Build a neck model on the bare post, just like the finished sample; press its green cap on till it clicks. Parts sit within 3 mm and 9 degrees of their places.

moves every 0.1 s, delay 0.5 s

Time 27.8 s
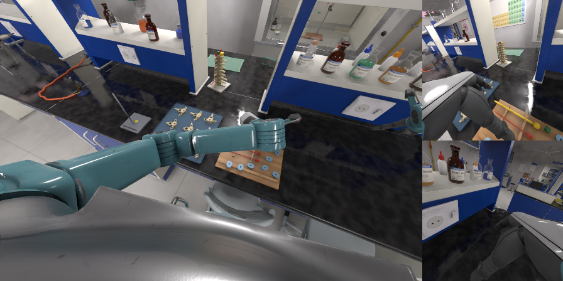C555 R678608336508590544598500481072t515488623i516606624m506543574e620568252 L542607338540587528556501417072t515512623i515395624m506456574e466583304 E513555

R500520500e499524501 L500520500e500516506
R500519500e499523501 L500519500e500515507
R500521501e499524501 L500520500e500515506
R500521501e499524501 L500520500e500517505
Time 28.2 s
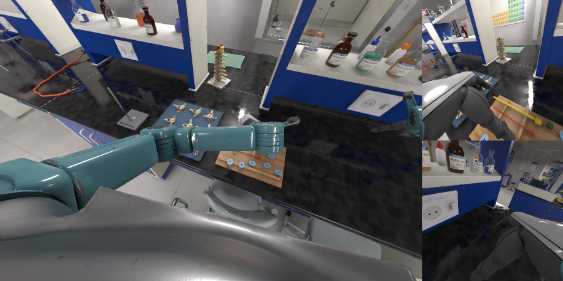C555 R678609335508590544598500481072t515488623i516606624m506543574e619571252 L542608337540587528556501417072t515512623i515395624m506456574e466581306 E513555

R500521500e499525501 L500520500e500520503
R500519500e499524501 L500520500e501521503
R500520500e499525501 L500520500e501521503
R500520500e499525501 L500520500e501522503
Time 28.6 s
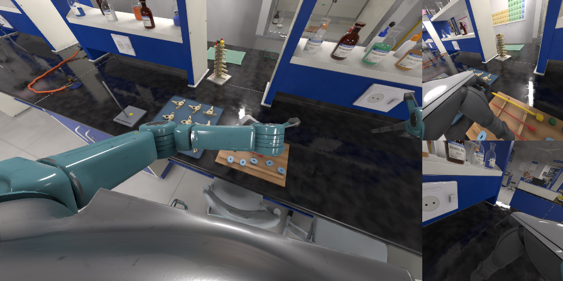C555 R677609334508590544598500481072t515488623i516606624m506543574e618572251 L542608336540587528556501417072t515512623i515395624m506456574e465579308 E513555

R500522500e499526501 L500521500e501523502
R500522500e499526501 L500521500e501523502
R500520500e499526502 L500520500e501522503
R500520500e498526502 L500520500e501522503
